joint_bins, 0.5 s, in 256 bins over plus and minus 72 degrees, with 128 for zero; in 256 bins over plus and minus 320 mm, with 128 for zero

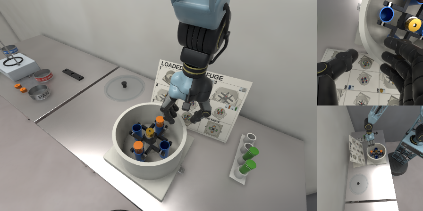R joints 60 25 10 120 -7 36 -105, 403 -423 249, -1 1 -100, 49 87 1, 45, tips 0 -36 176, 30 34 178, 0 33 178, -30 34 178. Torso joints 580. Camera 111 -277 640, 66 -13 -74, -18 -98 1

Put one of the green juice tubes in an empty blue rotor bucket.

147 141 126 116 127 126 107 76 128 128 128 128 128 128 128 128 128 128 128 128 128
